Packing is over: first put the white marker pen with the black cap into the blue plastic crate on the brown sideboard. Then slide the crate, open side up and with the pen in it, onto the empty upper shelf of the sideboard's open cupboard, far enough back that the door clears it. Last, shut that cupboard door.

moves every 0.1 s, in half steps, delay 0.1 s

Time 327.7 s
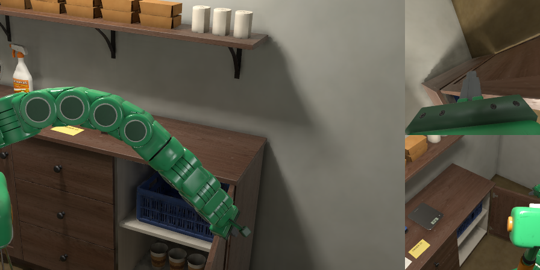C523 R541719556534577554458564436000e470618523

hold
hold
R500500500
hold
R490500503
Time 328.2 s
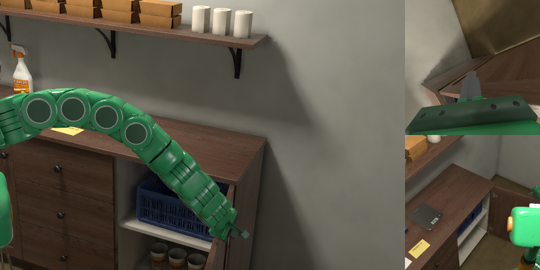C523 R541719556535577554458564436000e470618523

R470500505500498500500
R453500509
R441500514500496500500
R426500522500494502500
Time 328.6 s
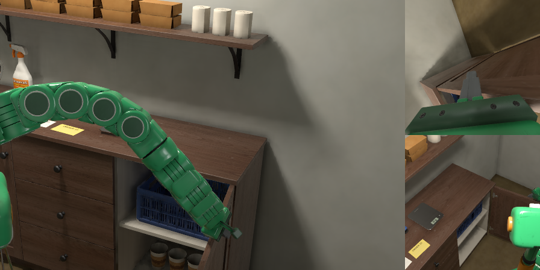C523 R532719558535576555459565436000e466614527

R411500529500492502500
R399502539500490502500
R400502546502488500500e470474541
R405500554504486500500
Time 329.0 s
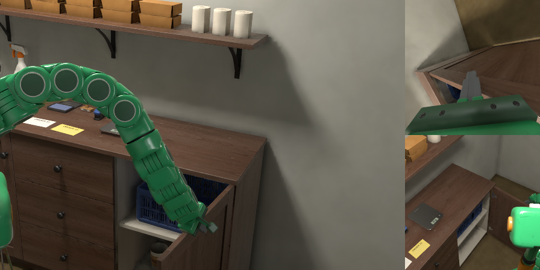C523 R512718565533575557464566434000e459607536

R408502562508488499500
R412502567510488497500
R417500575514486495500
R424500582514486497500
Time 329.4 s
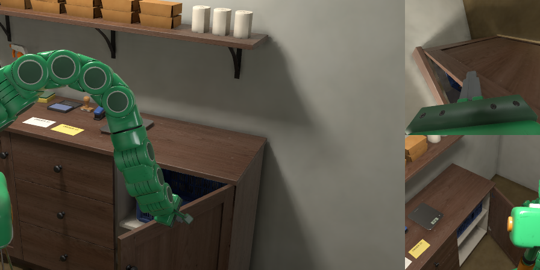C523 R493718579530570565471572436000e453606545

R431502588512488497500e487512550
R437504593510488499500
R444508596506488499500
R452512599504488500500
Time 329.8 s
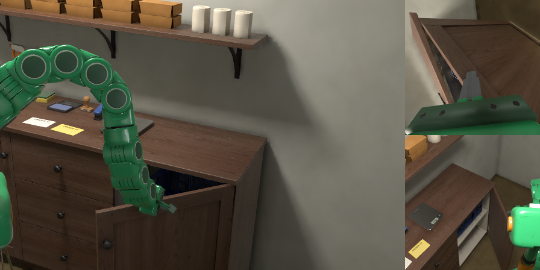C523 R479719598527565571478576439000e450608558

R460518603502488502500
R470520604502488502500e496520579
R479520605502490500500e498520577
R486516602500490500500e496518575
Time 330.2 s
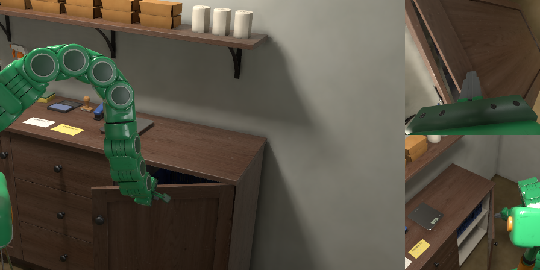C523 R472724620521564574482577438000e448613576

R494512595500490500500
R499508585500492500500
R502504574500494500500
R507502566500494500500
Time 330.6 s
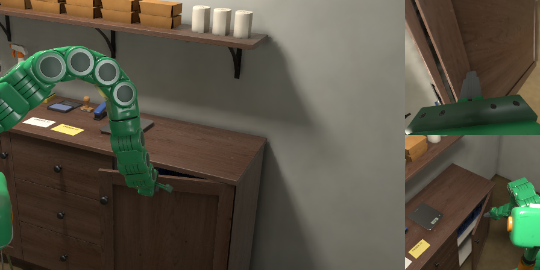C523 R472726639516564575486577437000e447615590

R510500557500494500500
R509498547
R508498539500498500500
R510498535500498498500
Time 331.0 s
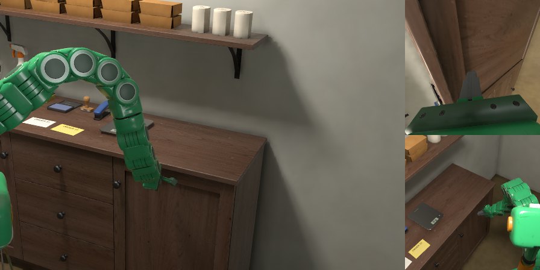C523 R473726650513564576488577437000e447616597

R511498531500498498500
R508498521500498500500
hold
hold
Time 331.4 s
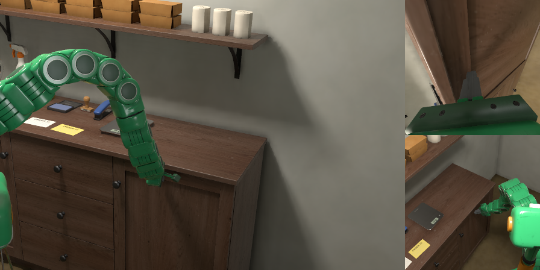C523 R475726655512564576490576436000e447617600

hold
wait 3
R498500498
hold
hold
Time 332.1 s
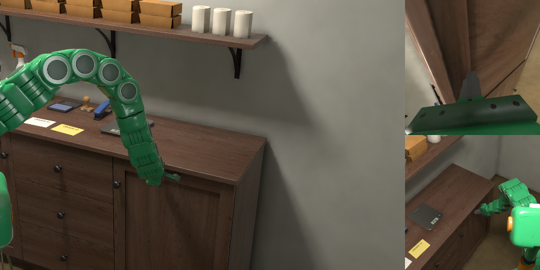C523 R475726655512564576489577437000e447617600

hold
R494492484500500500514
R486482465500500500536
R483470450e492466465
R480460442500500500540
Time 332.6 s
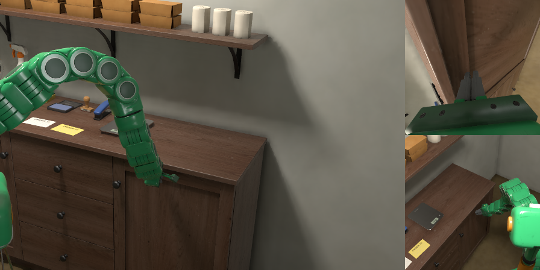C523 R473723650512564576489577437020e446613595

R476456440500498500540
R478454444500498500540
R484460457500498502538
R487474471
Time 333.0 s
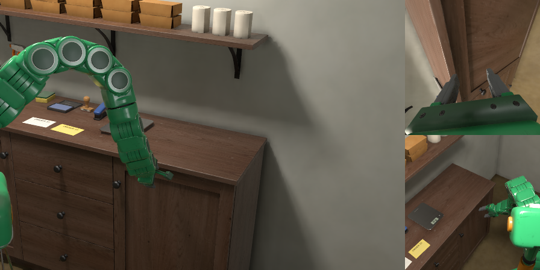C523 R468713638513564576490577437078e441603588

R492486485
R497494494500500500500
hold
hold
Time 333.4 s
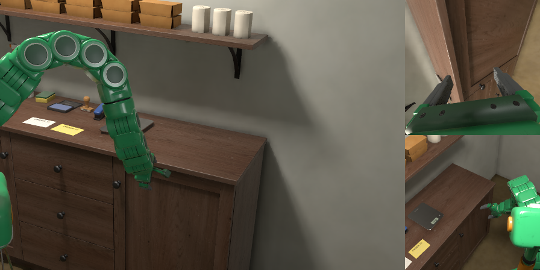C523 R467711635512564576489577437094e440602587

hold
hold
hold
hold
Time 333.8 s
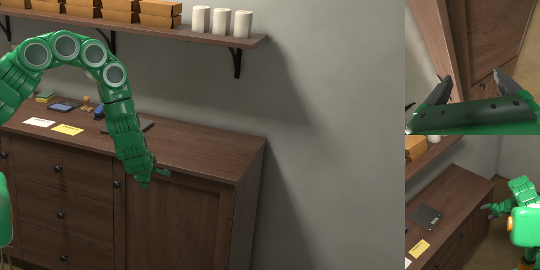C523 R467711635512564576490577437094e440602587

hold
hold
hold
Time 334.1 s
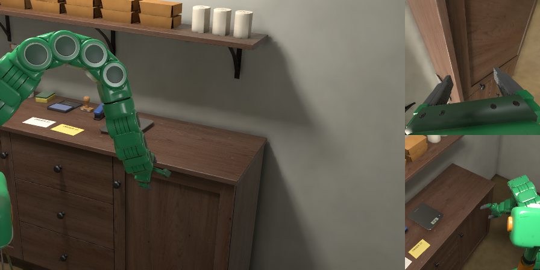C523 R467711635512564576490577437094e440602587

hold
hold
R500500500
done
